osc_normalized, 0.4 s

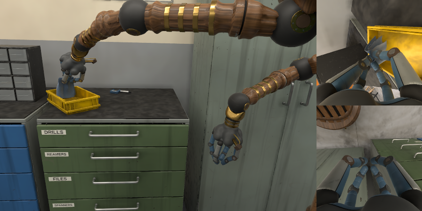R 337 299 807, 12 12 -99, 70 70 17, 20, tips 0 -20 179, 20 0 179, 0 20 179, -19 0 179. L 704 1059 1093, 53 49 -69, 7 -84 -54, 14, tips 0 27 178, 0 6 179, -1 -7 183, -21 0 177. Camera -518 647 1344, 95 -7 -31, -6 -100 3

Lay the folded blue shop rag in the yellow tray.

[-0.003, -0.002, 0.002, 0.000, 0.000, 0.000, 0.79, 0.000, 0.000, 0.000, 0.000, 0.000, 0.000, 0.000, 0.000, 0.000, 0.000, 0.000, 0.000, -0.088, -0.059, -0.208, -0.026, 0.042, -0.003, 1.00, 0.000, 0.014, 0.009, 0.023, -0.001, 0.014, 0.004, -0.024, 0.019, -0.020, -0.001, 0.013]
